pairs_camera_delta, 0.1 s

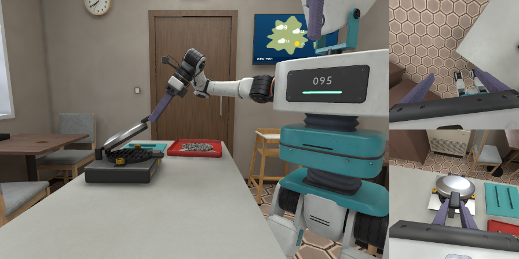R -151 -42 795, -59 80 13, 1 -15 99, 32. L 223 -137 264, -1 99 15, -67 -12 73, 128. Base. Camera 290, 1 -99 -15

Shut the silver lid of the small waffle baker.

R: position x=+9 y=+17 z=+4 rotation rx=-0.1 ry=-0.2 rz=-0.5 grip=-3 | L: position x=+0 y=+0 z=+0 | base forward=+0 left=+0 turn_left=+0.0
